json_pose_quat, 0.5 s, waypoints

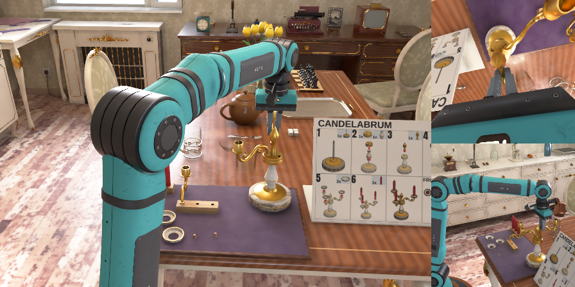R 472 -526 235, 2 -1 -100, 41 91 0, 10. Camera -440 -2 730, 83 -31 -46, -35 -94 0
{"arm": {"position": [0.472, -0.526, 0.235], "rotation": [0.011, 0.208, 0.978, -0.003], "gripper": 0.010}}

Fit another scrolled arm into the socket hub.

{"arm": {"position": [0.470, -0.526, 0.223], "rotation": [0.012, 0.208, 0.978, -0.003], "gripper": 0.000}}
